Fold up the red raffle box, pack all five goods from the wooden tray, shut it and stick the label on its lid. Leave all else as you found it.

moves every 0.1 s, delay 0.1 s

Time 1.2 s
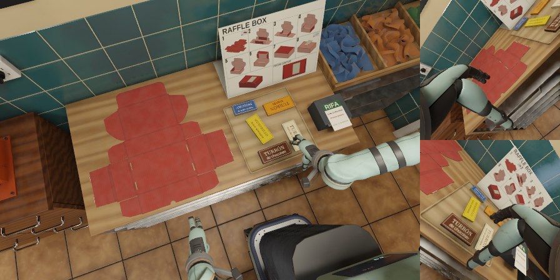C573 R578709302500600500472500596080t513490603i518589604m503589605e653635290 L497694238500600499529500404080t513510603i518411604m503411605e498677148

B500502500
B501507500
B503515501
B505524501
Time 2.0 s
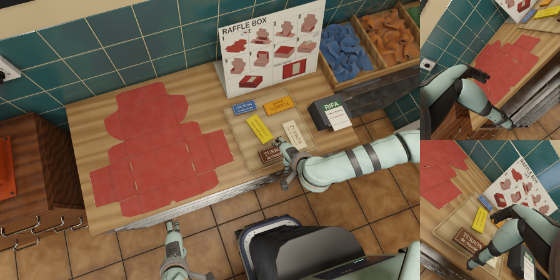C573 R560709300500600500471500596080t513490603i518589604m503589605e638635288 L480694236499600500529500404080t513510603i518411604m503411605e483677146

B511556503
B511560503
B512563503
B513566503
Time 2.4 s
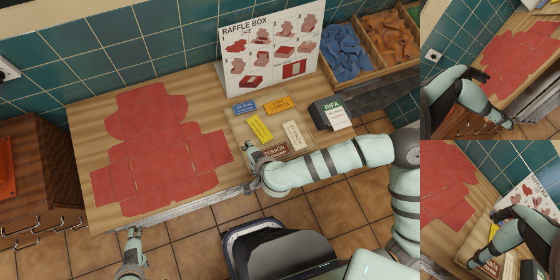C573 R533709296500600500470500595080t513490603i518589604m503589605e612635286 L453694232500600500530500405080t513510603i518411604m503411605e458677142

B513567504
B512568504
B512567503
B513565503
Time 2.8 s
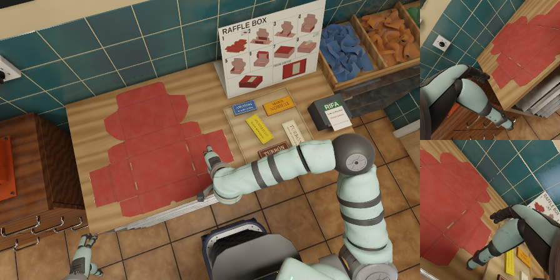C573 R501709292500600500469500595080t513490603i518589604m503589605e581635283 L422694227500600500531500405080t513510603i518411604m503411605e429677137

B512563503
B511559503
B511555503
B510549503
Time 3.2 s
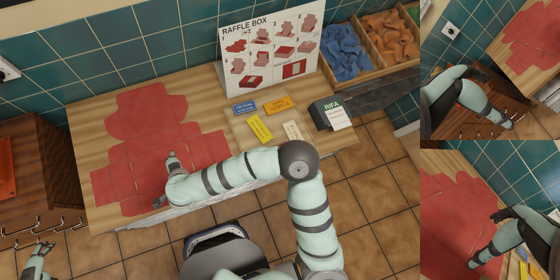C573 R472709288500600500468500595080t513490603i518589604m503589605e552635279 L394694222500600500532500405080t513510603i518411604m503411605e401677132

B508543502
B507536502
B505529501
B504521501
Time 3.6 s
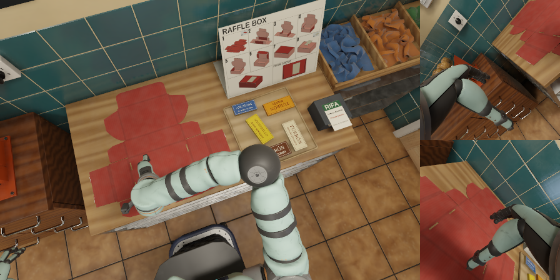C573 R452709285500600500468500595080t513490603i518589604m503589605e529635277 L374694218500600500533500405080t513510603i518411604m503411605e379677128

B503513501
hold
hold
hold
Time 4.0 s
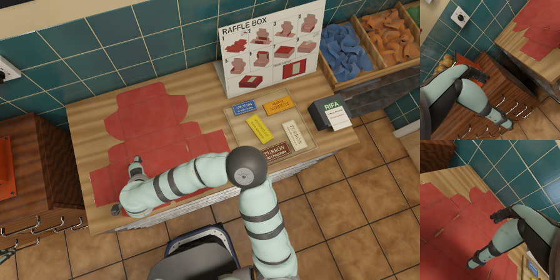C573 R449709285500600500467500595080t513490603i518589604m503589605e525635276 L371694218500600500533500406080t513510603i518411604m503411605e375677127

hold
hold
hold
hold
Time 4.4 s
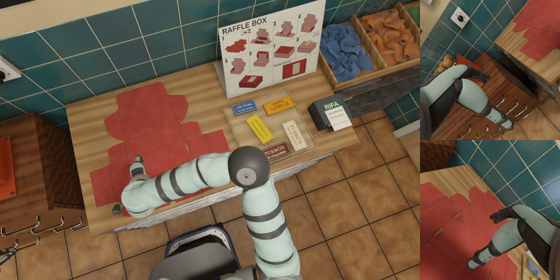C573 R449709285500600500467500595080t513490603i518589604m503589605e524635276 L371694217500600500533500406080t513510603i518411604m503411605e375677127

hold
hold
Rm500499500
Ri498500500m500487500
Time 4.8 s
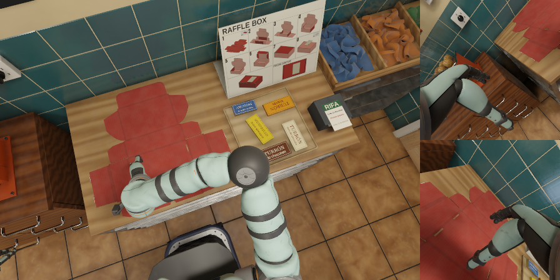C573 R449709285500600500467500595080t513490603i518589604m503589605e525635276 L371694218500600500533500406080t513510603i518411604m503411605e375677127

Ri497500500m500460488
Ri496500500m501453471
Rm502463460
Ri498500500m502483468
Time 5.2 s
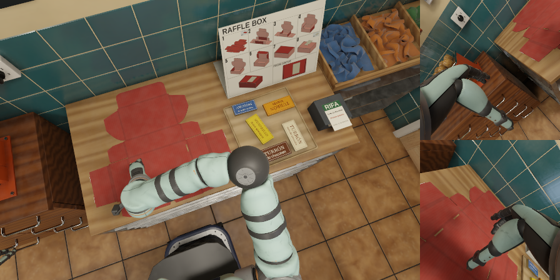C573 R449709285500600500467500595063t513490603i514589604m504542580e525635276 L371694218500600500533500406080t513510603i518411604m503411605e375677127

hold
hold
hold
R501499499m500500499
R500501497497501501500
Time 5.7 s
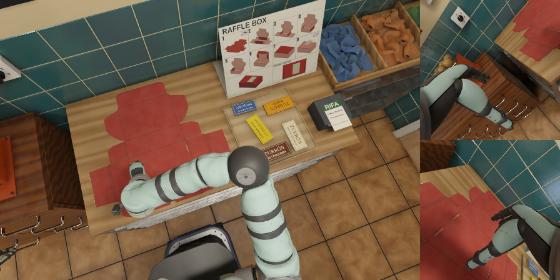C573 R449709285500600500467500595060t513490603i513589604m505537563e525635276 L371694218500600500533500406080t513510603i518411604m503411605e375677127

R499505492493502502500e499505503
R497510487489503503500e498507504
R494513483484504505500e498511506
R491515477478506507500e498515508
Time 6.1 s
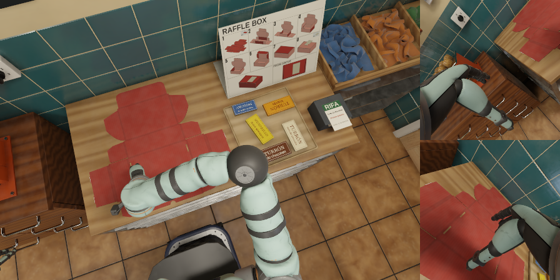C573 R448712281497599490470509595061t513489603i513589604m505537563e524637277 L371694218500600500533500406080t513510603i518411604m503411605e375677127

R488515472473508508500e499519510
R484513468469511509500e498523511
R481509465465514511500e500526512
R477503465460518513500e499529512
